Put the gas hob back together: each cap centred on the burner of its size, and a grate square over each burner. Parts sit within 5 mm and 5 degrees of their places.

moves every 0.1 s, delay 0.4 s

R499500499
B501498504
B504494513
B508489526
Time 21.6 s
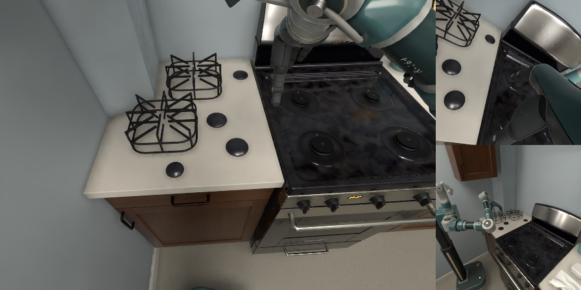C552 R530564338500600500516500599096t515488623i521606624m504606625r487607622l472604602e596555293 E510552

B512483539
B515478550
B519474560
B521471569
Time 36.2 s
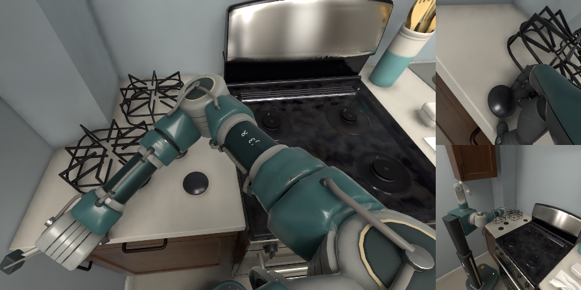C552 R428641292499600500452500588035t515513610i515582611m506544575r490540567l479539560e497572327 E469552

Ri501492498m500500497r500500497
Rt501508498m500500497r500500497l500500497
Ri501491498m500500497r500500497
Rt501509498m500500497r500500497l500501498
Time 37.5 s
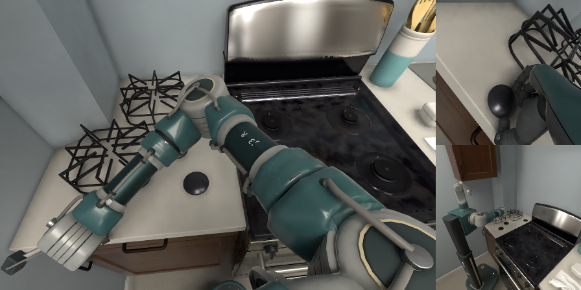C552 R429642291500600500452500588028t516517607i516577608m506544569r490540561l478539555e498573327 E469552

Rm500500504r500501503
Rr500500502l501500502
Rm500500502r500500502
R497502497
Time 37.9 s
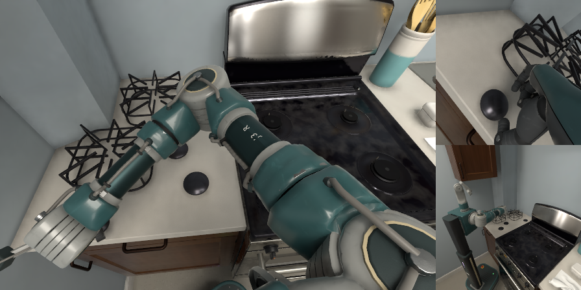C552 R429634291500600500452500588031t516515608i516579609m506544570r490540561l478539556e498568328 E469552

R492507495l500500501
R490512494
R493515496
R498515498
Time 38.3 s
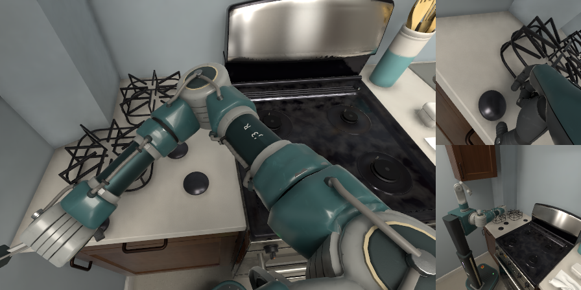C552 R429633292500600500452500588037t515511612i515582613m506544574r491540565l479539558e498567328 E469552

R500513499
R500510499
R500507499
Rt501503497i500497497
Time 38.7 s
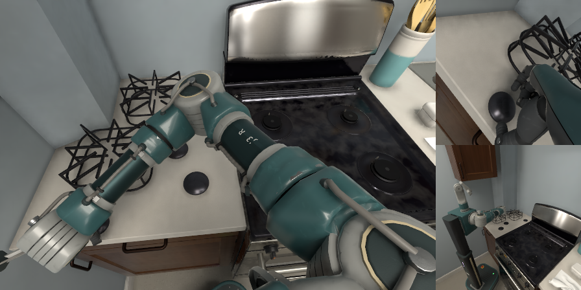C552 R426637290500600500452500588036t515511612i515582613m506544574r490540566l479539559e495570326 E469552

R500508500t502508495i501491495
Rt502511497i501491498
Rt501504500i501495499m500500499
R501503499m500500498r500501498l500501498
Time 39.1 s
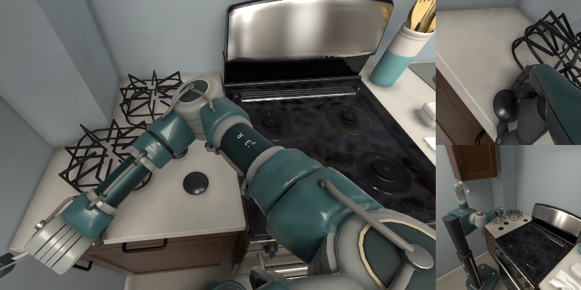C552 R425641290499600500452500588036t514512611i515583612m506544574r490540566l479539559e495573325 E469552

Rt500503500i500495499m500500497r500500497
Rt500504500m500500497l501500497
Rt500505500m500500497r500500497l501500498
Ri501494499m500500497l500501498
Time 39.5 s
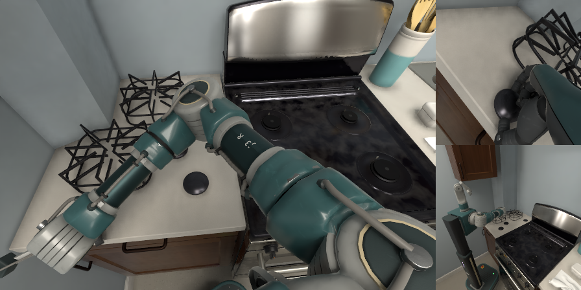C552 R425642290499600500452500588029t515517608i516578609m506544574r490540566l479539559e495573325 E469552

Rt500506499i501493498m500500497r499501498l500501498
hold
Rt500508499i501492498m500501498r500501498l500501498
R502499499
R502492499t500510499i501490498m500501498r500501498
R501479499e500485503
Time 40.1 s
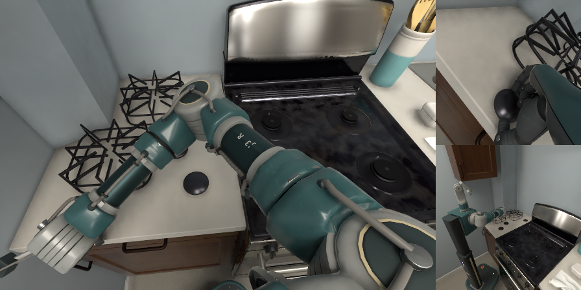C552 R426642290499600500452500588029t515516607i516578608m506544568r490541561l479540555e495573325 E469552

R500466499500501500500t501511498i502489497m500500498r499501498l500500499
R499455499500503500500
R500449499500504500500
R506448503500505499500m500500498r500501498l500501499e503472504
R515453509500505499500e512471508
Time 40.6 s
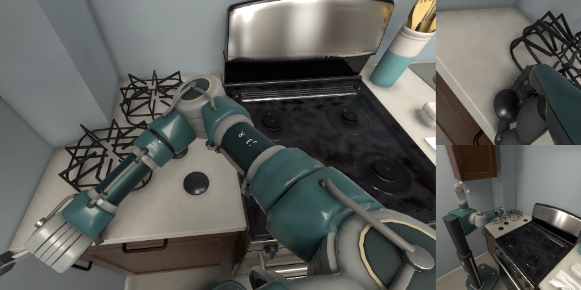C552 R426638290500600500452500588030t515516608i516578609m506545565r490542559l478541553e496571326 E469552

R527465518500506500500e527479514
R538480526500506500500e539475516
R544491531500506500500e550477518
R545495532500506499500e554487516
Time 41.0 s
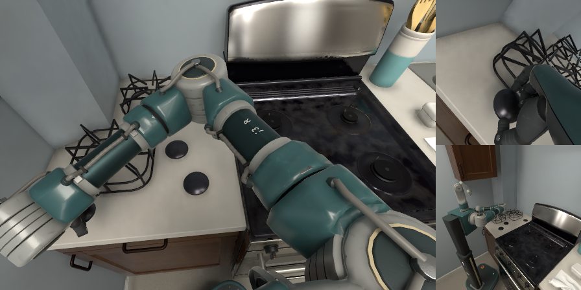C552 R427618291500600500457500590029t516517608i516578609m506545564r490543557l478541552e496560327 E469552

R544498532500506499500e555496512
R543500532501506499500e555499508
R542501532501507500500e557501505
R543500533500507500500e559502500
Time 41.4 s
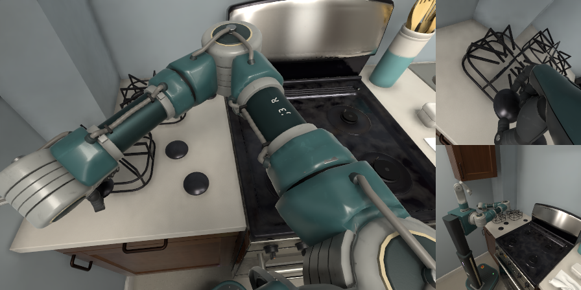C552 R441608302499600500464500593029t516517608i516578609m506545563r490543556l478542551e511550334 E469552

R544500533500507499500e560501496
R544500532500507499500e561501492
R544499532500507500500e561502487
R545499532501507500500
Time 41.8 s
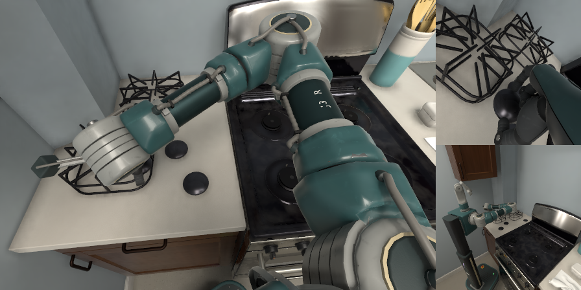C552 R459608316499600500473500596029t516517608i516578609m506545563r490543556l478542551e534549338 E469552

R546500533501507499500
R545501532500507499500
R545500531500508500500
R545499530501508500500
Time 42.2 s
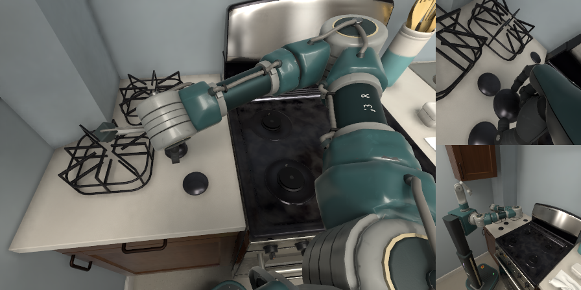C552 R477608330500600499483501598029t516517608i516578609m506545563r490543556l478542551e559550335 E469552

R547499529501507500500
R548499528500507500500
R550500525500507500500
R550500523501508500500
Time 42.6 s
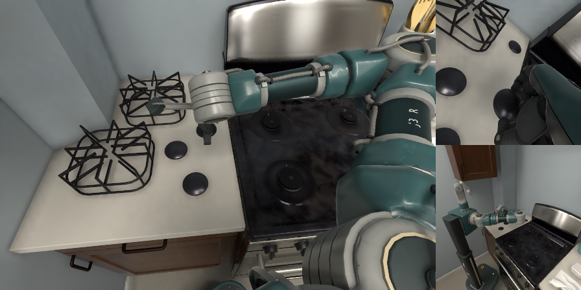C552 R496609345500600499493501600029t516517608i516578609m506545563r490543556l478542551e581553326 E469552

R551499520501508499500
R551497519500507499500
R551497518500507500500
R551499516501507500500
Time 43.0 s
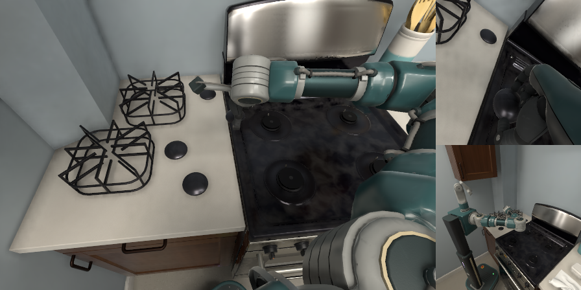C552 R516609357500600499503501600029t516517608i516578609m506545563r490543556l478542551e597555314 E469552

R552500516501507500500e515505472
R552500516501506500500e512506475
R552499516500506500500e510506477
R553499515500506500500
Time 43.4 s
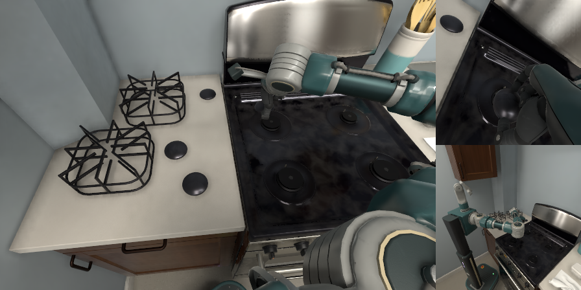C552 R538608367500600499514501599029t516517608i516578609m506545563r490543556l478542551e607556301 E469552

R553499513501507499500
R554499511501506499500
R554497510500506500500
R554497510500506500500e503504490
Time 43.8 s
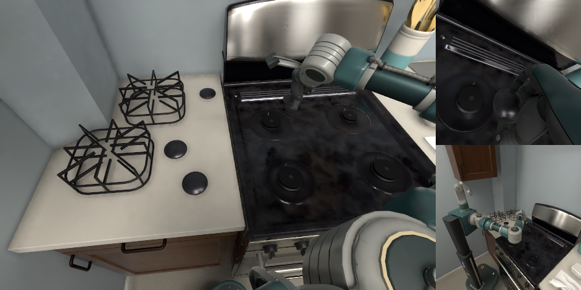C552 R559608375500600500523500597029t516517608i516578609m506545563r490543556l478542551e613557291 E469552

R553498511501506500500
R552499512501505499500
R553499512500504499500
R552500512500503500500
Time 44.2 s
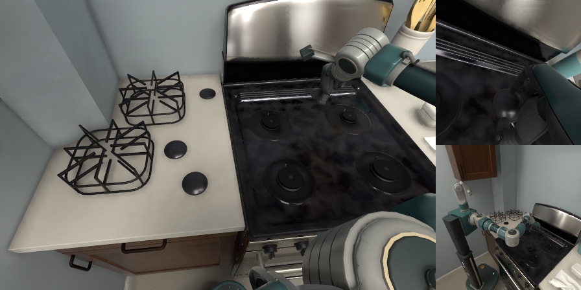C552 R582608381500600500532500595029t516517608i516578609m506545563r490543556l478542551e616558284 E469552

R549508511
R543518509501501499500
R528523505
R511523500e498502504
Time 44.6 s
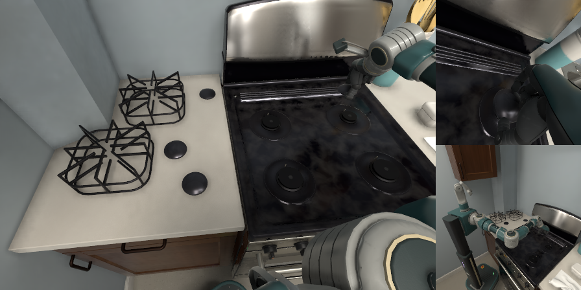C552 R604608386500600499539501592029t516517608i516578609m506545563r490543556l478542551e616559283 E469552

R500514498e499503502
R498504498
hold
R499499499
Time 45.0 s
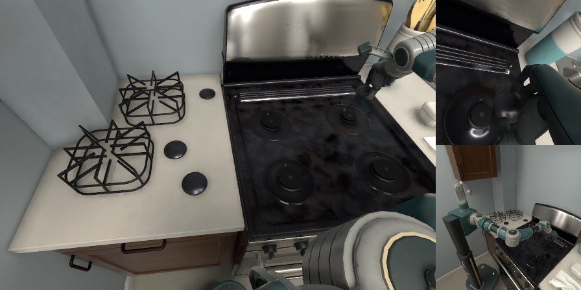C552 R622614391500600499540501592029t516517608i516578609m506545563r490543556l478542551e615558285 E469552

R499501499
R497509498
R495518498
R493529497
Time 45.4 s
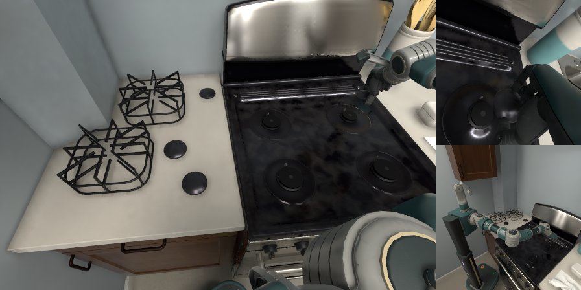C552 R623617391500600500540500592029t516517608i516578609m506545563r490543556l478542551e615558285 E469552

R493537497
R495534497
R498525498
R499512498
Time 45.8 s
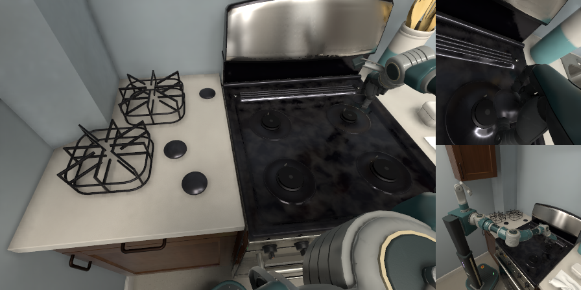C552 R622623391500600500540500592029t516517608i516578609m506545563r490543556l478542551e615558286 E469552

hold
R499499498
hold
hold
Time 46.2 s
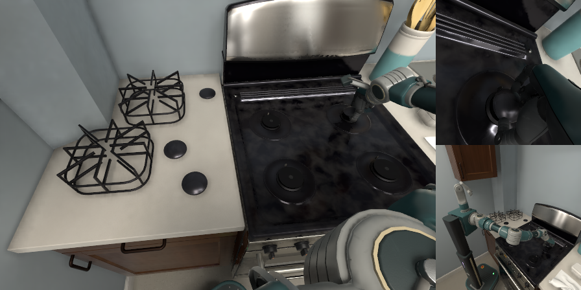C552 R620636390500600500540500592029t516517608i516578609m506545563r490543556l478542551e613558289 E469552

R499501498
R500502499
R500503499
R499503498
R499502498
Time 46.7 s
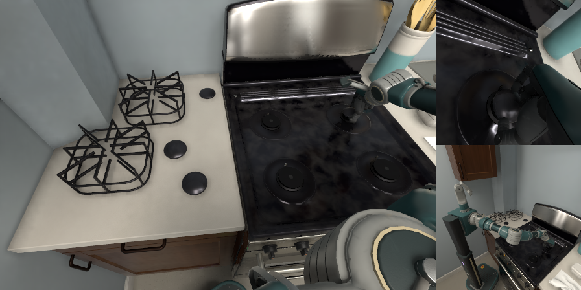C552 R620636390500600500540500592029t516517608i516578609m506545563r490543556l478542551e613558289 E469552

Rt500509497i501491497
Rt500503499i500496499
R500499498t500499501i500500501
R500497498t500499502i500501502
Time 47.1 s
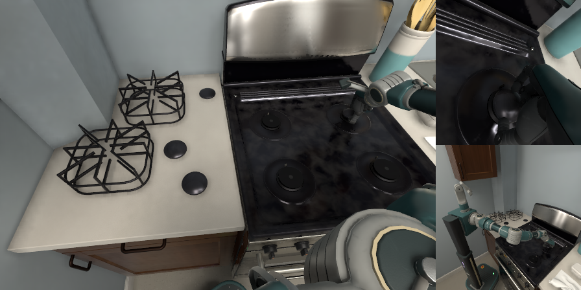C552 R621638390500600500540500592029t516517608i516578609m506545563r490543556l478542551e613558290 E469552

R499495498t500498504i500502504
Rt499498504i499503504
Ri500502503m500500502r500499501l500499501
Rt500498502i500502502m500499506r500500503
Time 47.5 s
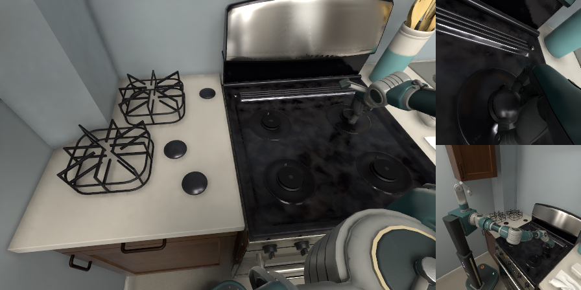C552 R621638390500600500540500592030t516516608i516578609m506545563r490543556l478542551e613558290 E469552

Rt500498501i500501501m500498507r500498506l500498503
R499498498m500499507r500499503l501498506
R499492498t499498500i499501500m500500506r500498506l501499504
R498484498t500498502i500502502r500499505l500500503
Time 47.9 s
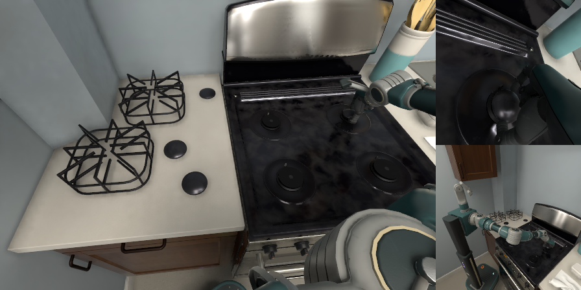C552 R621637390500600500540500592034t515514612i515581613m506545563r490543556l478542551e613558289 E469552

R488476496500498500500i500502502l500500502
R476471492500497500500t500498503i500502503m500500501e504504488
R462477489500496500500i500502503
R452487488500496500500t500498502l501500501
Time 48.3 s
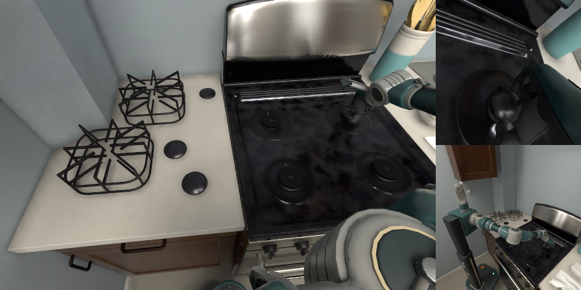C552 R621636390500600500540500592036t515512613i515582614m506543572r490541561l478540557e613558289 E469552

R447496487499495500500t500496505i500503505
R445499487500495501500t500498503i500501502
R445500487500494501500t500497505i500504505
R445500487500494500500i500501502e496502509
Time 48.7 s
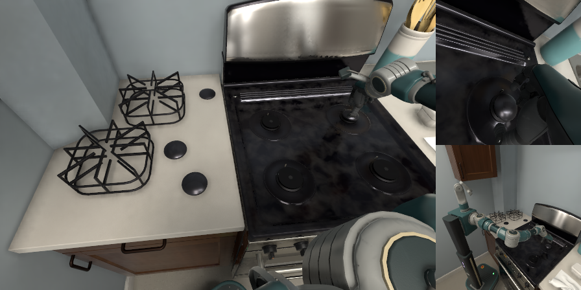C552 R612627387500600500537500593040t515509616i515585618m506543574r490540566l478540558e616559284 E469552

R445499487500494500500t501496503i500504503e496501511
R446499488500494500500t501499502i500500502e494501514
R447500487499494500500t502494501i500504501
R446499486499494501500t500498501i500500501
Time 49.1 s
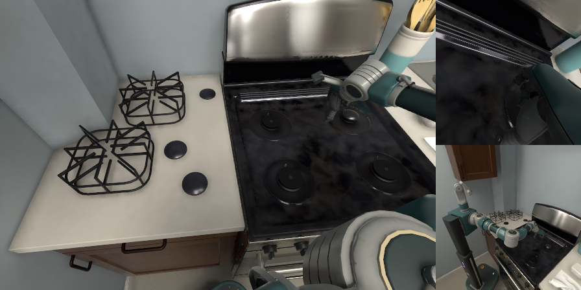C552 R590626382500600500530500595045t515506621i515588622m506543574r490540566l479540559e616558283 E469552

R446500484500493501500t499494500i500505500
R447501483500493500500t498500500i500501500
R447501482500493500500t499495500i500506500
R448500482500494500500t500497500i500503500
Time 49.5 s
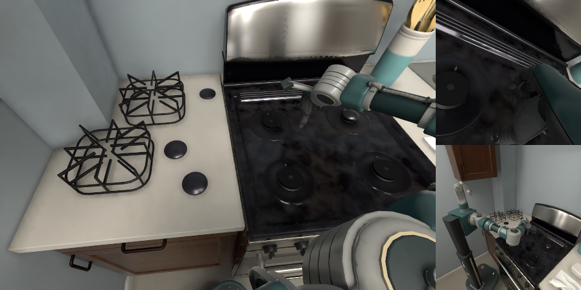C552 R568626377501600500522500598050t516502624i515592625m506543574r490540566l479540559e614558289 E469552

R449499480500494500500t500495500i500504500
R451498477500494500500
R453499473500494500500
R454500471499494500500
